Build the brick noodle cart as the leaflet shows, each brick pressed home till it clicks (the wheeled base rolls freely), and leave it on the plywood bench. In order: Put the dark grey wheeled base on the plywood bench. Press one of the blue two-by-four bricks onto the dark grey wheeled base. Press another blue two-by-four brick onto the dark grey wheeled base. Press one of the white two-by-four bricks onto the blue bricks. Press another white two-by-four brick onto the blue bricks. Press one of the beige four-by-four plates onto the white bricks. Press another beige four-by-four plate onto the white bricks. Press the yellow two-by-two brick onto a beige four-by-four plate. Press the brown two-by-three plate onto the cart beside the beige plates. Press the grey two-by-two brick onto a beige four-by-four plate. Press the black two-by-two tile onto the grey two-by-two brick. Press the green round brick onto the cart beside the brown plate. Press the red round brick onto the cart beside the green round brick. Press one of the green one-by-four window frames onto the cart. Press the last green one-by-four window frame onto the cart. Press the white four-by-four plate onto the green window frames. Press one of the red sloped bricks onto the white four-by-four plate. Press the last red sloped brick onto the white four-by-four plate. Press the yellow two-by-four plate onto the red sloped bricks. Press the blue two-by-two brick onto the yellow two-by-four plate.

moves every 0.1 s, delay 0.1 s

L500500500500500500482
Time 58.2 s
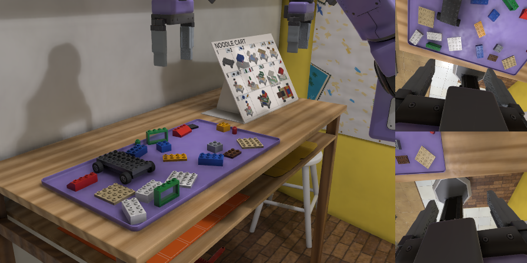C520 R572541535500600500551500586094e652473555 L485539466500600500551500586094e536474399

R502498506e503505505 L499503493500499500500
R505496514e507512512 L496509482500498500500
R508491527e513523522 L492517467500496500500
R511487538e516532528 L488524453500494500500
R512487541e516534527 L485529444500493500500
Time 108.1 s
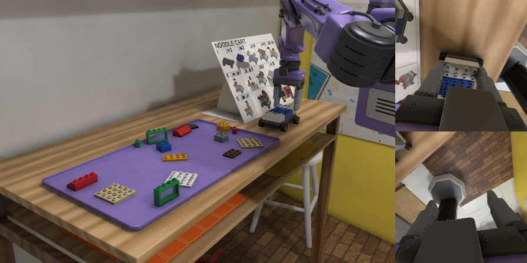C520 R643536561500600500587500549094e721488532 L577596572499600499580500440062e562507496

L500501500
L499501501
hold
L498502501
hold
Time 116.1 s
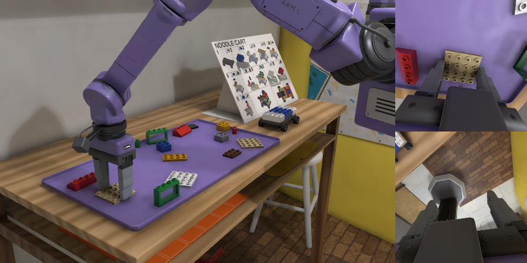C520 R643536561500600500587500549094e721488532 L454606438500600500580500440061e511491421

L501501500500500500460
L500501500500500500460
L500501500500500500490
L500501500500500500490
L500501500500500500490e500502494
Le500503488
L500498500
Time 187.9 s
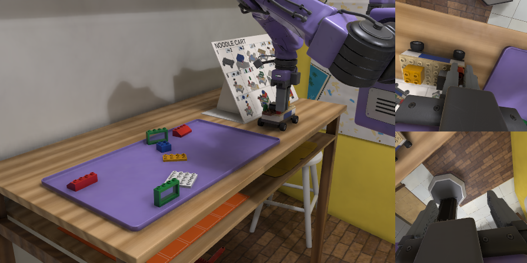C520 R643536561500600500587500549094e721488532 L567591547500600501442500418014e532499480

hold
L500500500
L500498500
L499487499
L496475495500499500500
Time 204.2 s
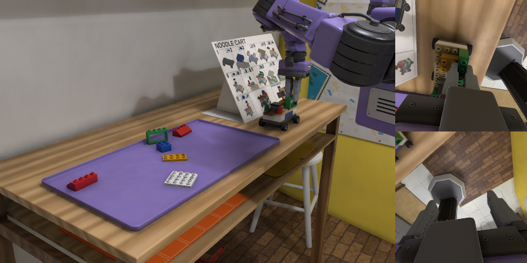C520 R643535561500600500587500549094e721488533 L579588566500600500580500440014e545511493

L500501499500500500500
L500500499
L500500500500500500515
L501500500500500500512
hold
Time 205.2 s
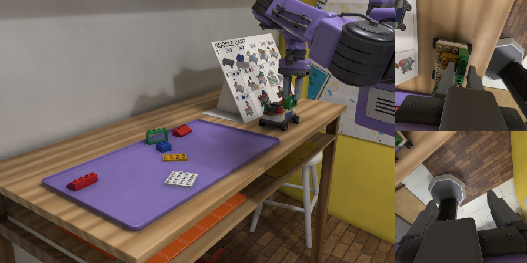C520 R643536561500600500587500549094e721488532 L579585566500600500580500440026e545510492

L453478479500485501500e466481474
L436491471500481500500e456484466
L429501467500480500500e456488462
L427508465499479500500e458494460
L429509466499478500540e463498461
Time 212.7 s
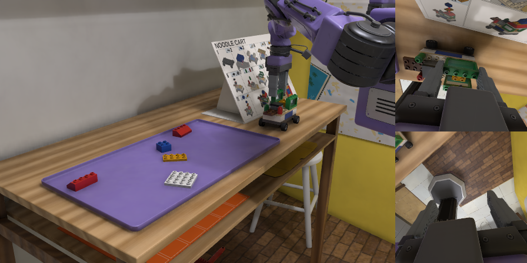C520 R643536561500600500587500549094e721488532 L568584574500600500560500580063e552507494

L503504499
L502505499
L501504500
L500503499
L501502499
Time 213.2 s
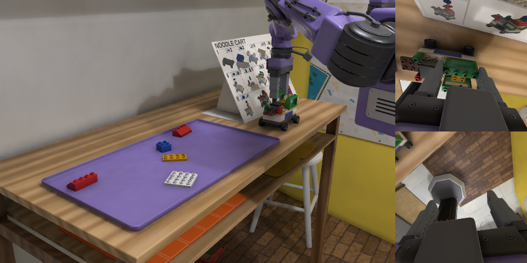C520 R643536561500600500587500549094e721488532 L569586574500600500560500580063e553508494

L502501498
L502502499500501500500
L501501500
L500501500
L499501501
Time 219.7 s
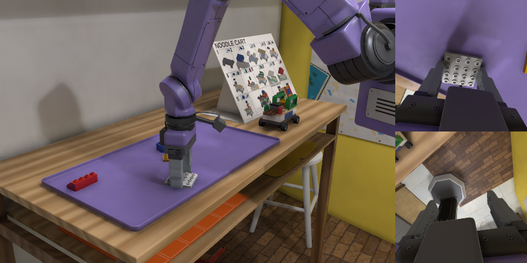C520 R643536561500600500587500549094e721488532 L489607456500600500526500597063e520479428

L500498500500500500490
L502486503500500500490
L507475509500501500500
L520472526500503500500
L534477544500505500500
L541482556500506500500e519486530
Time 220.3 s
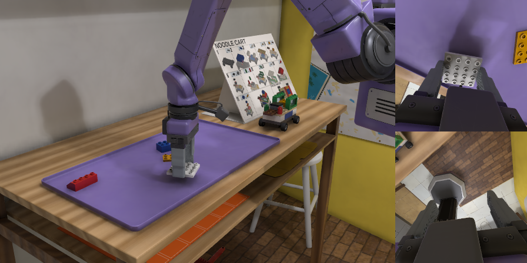C520 R643536561500600500587500549094e721488532 L491600460500600500527500596063e525474428

L544486559500506499500e518490531
L544488559500505499500e517493532
L544489559500506499500
L544489560501506499500
L543488560501506499500
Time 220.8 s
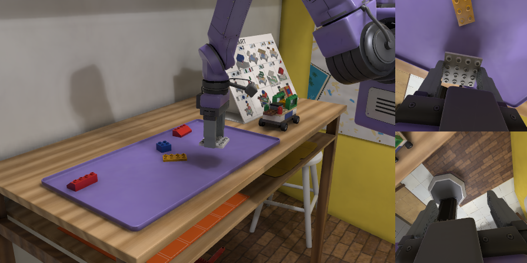C520 R643536561500600500587500549094e721488532 L511593486499600499536501593063e534469444

L543488560501505499500
L543488559501506499500
L544488559501506499500e518506530
L544487560501506499500e518508529
L544487561501505500500e519511531
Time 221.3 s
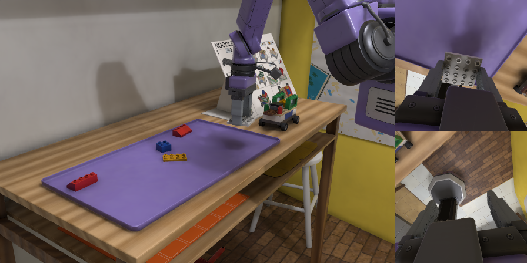C520 R643536561500600500587500549094e721488532 L532588513500600499544501590063e545469459

L544487562501506500500
L544487562501506499500
L543488561501506499500
L543488561501506499500
L542489561501506500500
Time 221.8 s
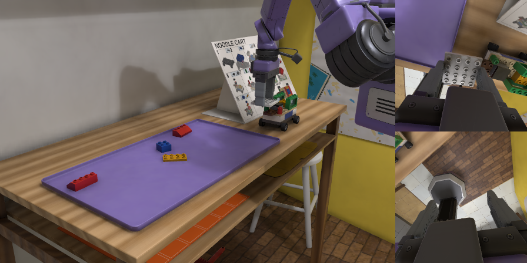C520 R643536561500600500587500549094e721488532 L552582541500600499552501585063e554476474

L543489560501506500500
L542492557501505500500e514540533
L532502543501504500500e504539527
L519512528e498533519
L507512513
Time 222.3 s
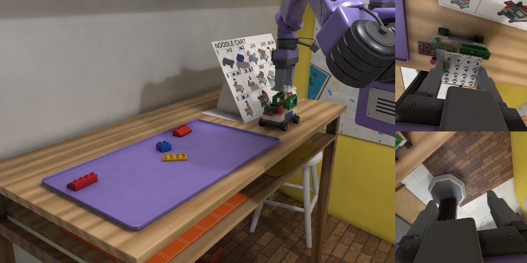C520 R643536561500600500587500549094e721488532 L572578567500600499559501580063e563492489

L502506505
hold
hold
hold
hold
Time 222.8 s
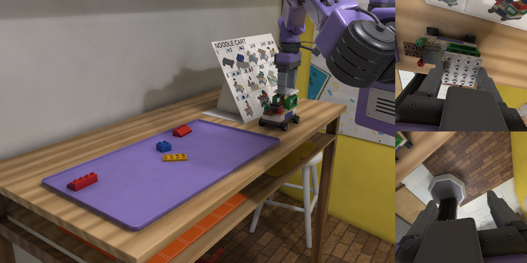C520 R643536561500600500587500549094e721488532 L574581570500600500560500580063e563496492

L498504500
L497507500
L498507500
L499504500500501500500
L501502499
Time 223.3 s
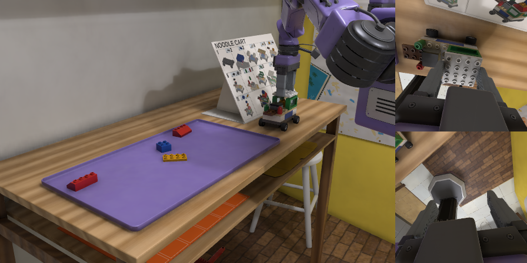C520 R643536561500600500587500549094e721488532 L573583570500600500560500580063e562497492

hold
hold
L500502501
L499501501
L498501501
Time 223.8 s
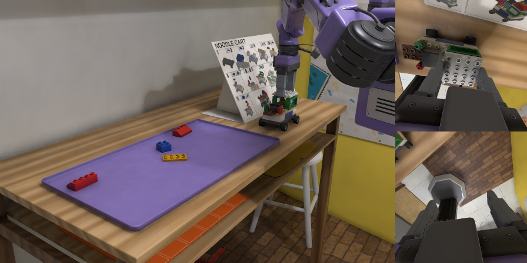C520 R643536561500600500587500549094e721488532 L573583570500600499561500580063e562497492

L498501501
hold
hold
hold
hold
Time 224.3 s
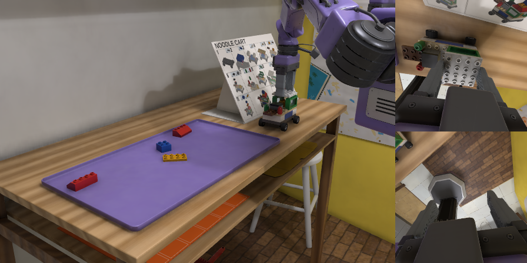C520 R643536561500600500587500549094e721488532 L573583571500600500561500580063e562498493

L500498500
L500496499500499500500
L500497499
L501500499
L501503499
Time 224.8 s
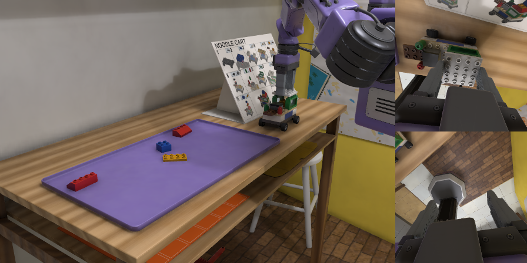C520 R643536561500600500587500549094e721488532 L573583570500600500560500580063e562497492

L501505500
L500504500
L500503499
L501503499
L502502499
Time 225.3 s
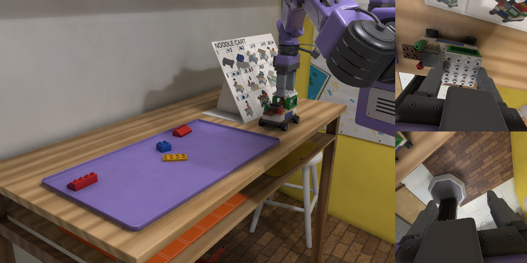C520 R643536561500600500587500549094e721488532 L573583570500600500560500580063e562497493

L501502499
L500501500
L498501501
hold
hold
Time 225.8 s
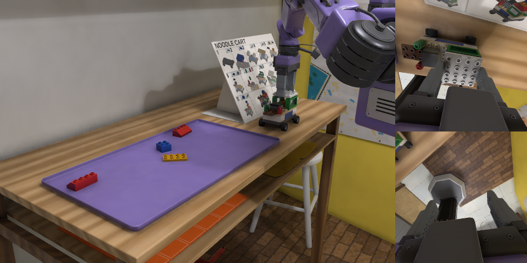C520 R643536561500600500587500549094e721488532 L573583570500600499560500580063e562497492

L498501501
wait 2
L499503500
L499505500
L500510500499500500500
L499515500
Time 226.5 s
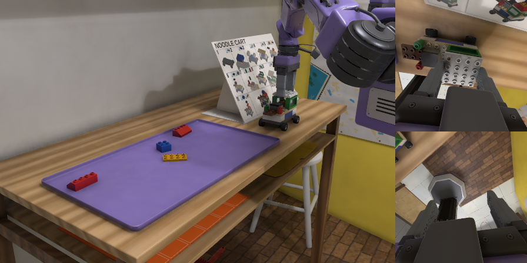C520 R643535561500600500587500549094e721488532 L573584570500600500560500580063e562498493

L499515500
hold
hold
L499506500
L499500500500500500500
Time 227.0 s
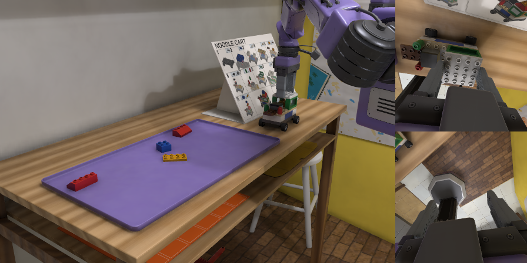C520 R643535561500600500587500549094e721488532 L573584570500600499560500580063e562499493

L499499500
L499499500500500500514
L499499500500500500511
L500497500
L499486498
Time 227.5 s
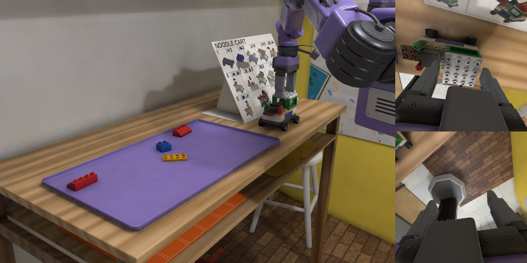C520 R643536561500600500587500549094e721488532 L573584570501600499560500580074e562498493

L495476494
L479477480
L461487464
L447498453500500500500e464467466
L443504450e462473464
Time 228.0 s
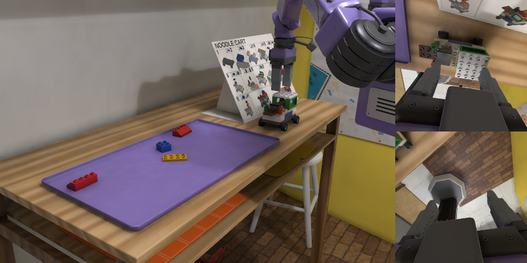C520 R643536561500600500587500549094e721488532 L566577564500600499560500580074e558489487

L442507450e462479464
L442507451e465484464
L441507451e466488464
L441507451e468492463
L442508451e470495463
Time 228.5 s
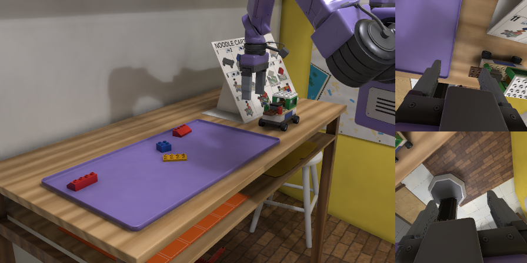C520 R643536561500600500587500549094e721488532 L540579542501600500560500580074e541479470

L442508451e471498463
L443509451499499501500e472500463
L443509451
L443509451
L443508451
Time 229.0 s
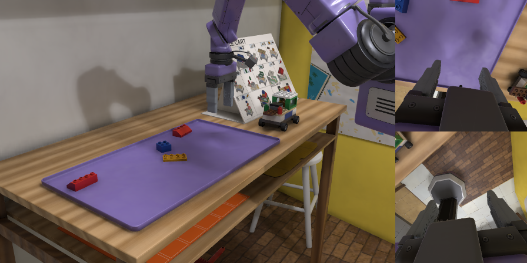C520 R643536561500600500587500549094e721488533 L513583520500600500559500580074e527478452

L443508451e478511461
L443509451
L442510452
L441510452
L442510452e484520469
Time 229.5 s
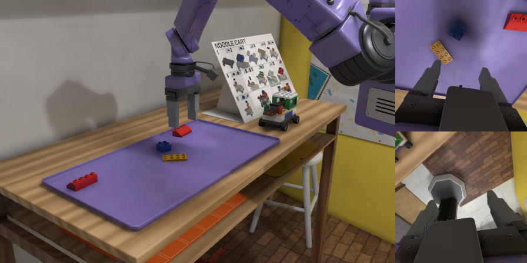C520 R643536561500600500587500549094e721488532 L487587498501600500559500580074e517483435

L443509451e485522469
L442508450e486524472
L441507450500499500500e487525477
L442507450e488526481
L444508450e489527484
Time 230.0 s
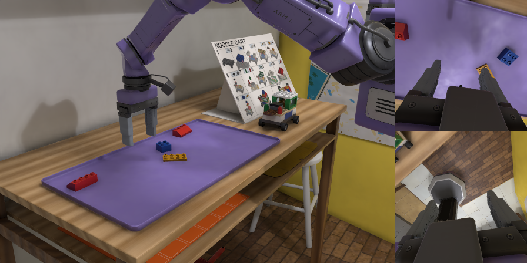C520 R643536561500600500587500549094e721488532 L463590478501600500559500580074e509493422

L444509450e488531490
L446510452e489532496
L457512462e490529503
L471513474e493522505
L485510487e497513503
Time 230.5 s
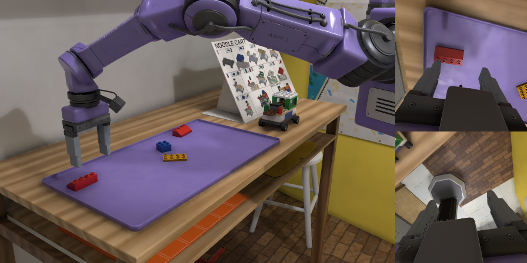C520 R643536561500600500587500549094e721488532 L435595455502600500559499581074e504508418

hold
hold
hold
hold
hold
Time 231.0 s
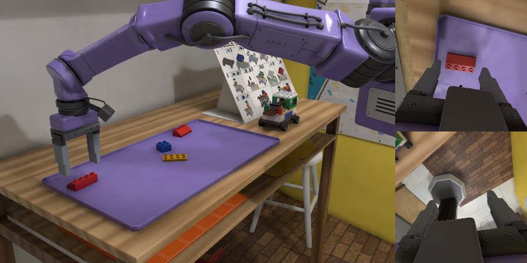C520 R643536561500600500587500549094e721488532 L432597451501600500559500581074e503511419

hold
hold
L501499501
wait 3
L501508499500500501505
L501515498
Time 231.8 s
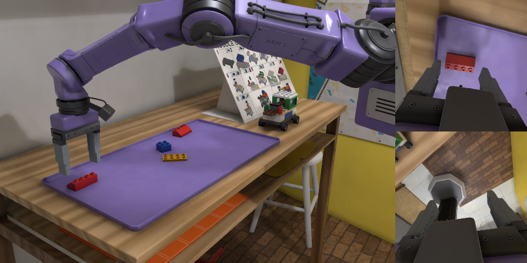C520 R643536561500600500587500549094e721488532 L432597452501600500559500581074e503511419

L501521497500500500497
L500520499
L500515500
L500509501
hold
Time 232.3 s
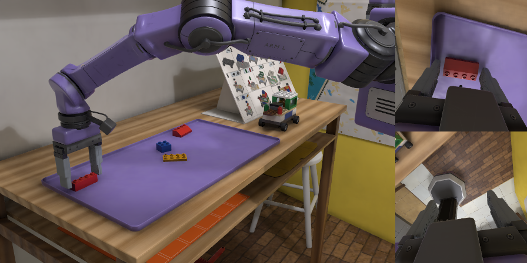C520 R643536561500600500587500549094e721488532 L432605451501600500559500581076e502514420

L500501500500500500460
L500500500500500500460
L500501500500500500490
L500500500500500500490
L501498500500500500490
L503489503500501500500
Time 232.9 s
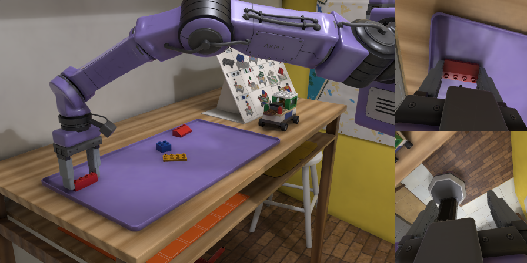C520 R643536561500600500587500549094e721488532 L432606451500600500559500581062e502515421

L509478508500504500500
L525473524500509500500
L543475539500514500500e510469492
L555481548499517500500e511468497
L559486549499518500500e511471502
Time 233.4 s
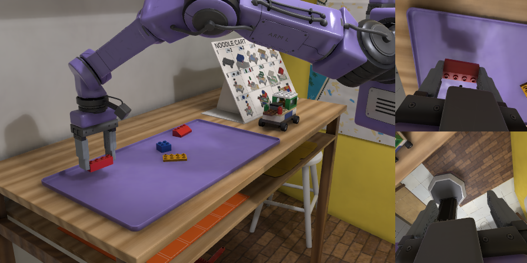C520 R643536561500600500587500549094e721488532 L443597461499600500568500573062e504506418

L560489548500518499500e510474508
L560490547500518499500e509478511
L559489548500519499500e508481515
L559488549500519499500e508482520
L558489550500519499500e508484525
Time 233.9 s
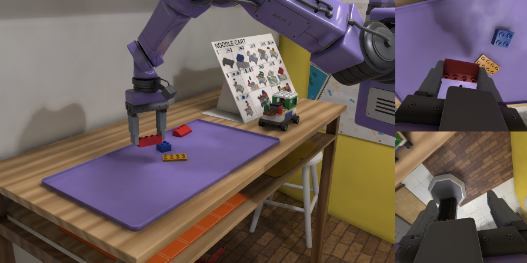C520 R643536561500600500587500549094e721488532 L470591483499600499587501550062e509494421

L558491550500518499500e508487529
L558492551500518499500e508489532
L559491551501518499500
L560492550501519499500
L560492549501519499500
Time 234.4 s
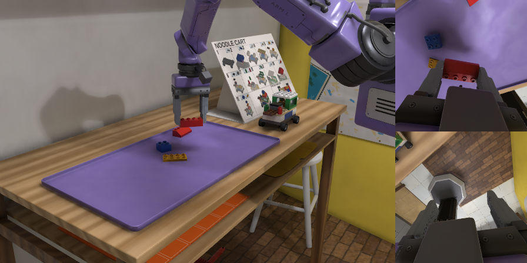C520 R643536561500600500587500549094e721488532 L497587506499600499597501523062e514487435

L559491549500519499500e514496540
L558489551500518499500e515499541
L558490552500518499500e518501543
L559491552501518499500e521503544
L560491553501518499500e524505545
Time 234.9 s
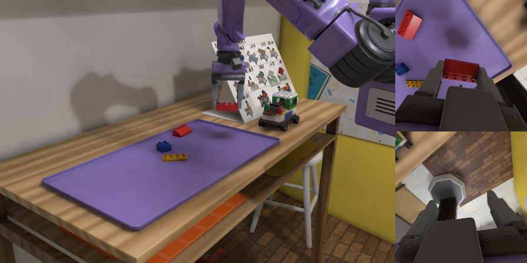C520 R643536561500600500587500549094e721488532 L524582529499600499600501494062e521484454

L561490553501519499500e527508545
L560490552501519499500e529511544
L559490550501519499500e531514541
L560489550501518499500e534517541
L561489550500518499500e539521541
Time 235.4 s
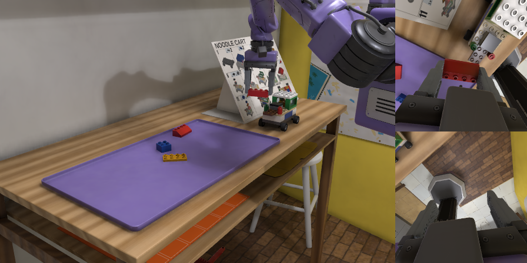C520 R643536561500600500587500549094e721488532 L551577552499600499594501465062e534488474

L561491549500518500500e543526540
L558496546501518500500
L544506535501513499500
L528514522501508499500
L512514510501504499500
